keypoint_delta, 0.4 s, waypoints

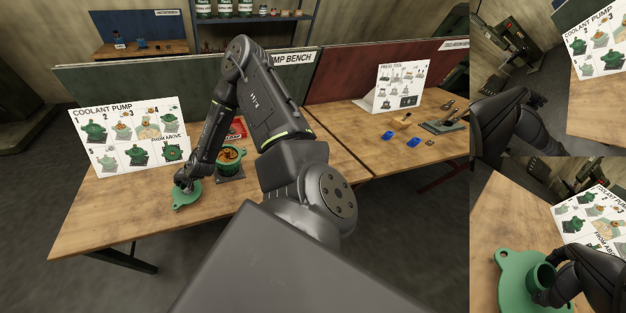R -195 549 336, 0 100 0, -90 0 43, 40, tips 12 10 105, 21 63 105, 7 62 105, -9 35 48, -18 35 43. L -475 294 120, 0 100 0, 83 0 -56, 81, tips 13 10 103, 18 -89 104, 3 -90 105, -11 -90 102, -24 -88 86. Base. Head -56 48. Camera 598, 0 74 67, 100 0 0

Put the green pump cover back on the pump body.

R501489500486500506513500494t505543484i497477493m498478491r500501500l500500499 L500500499 B500500500 E501500
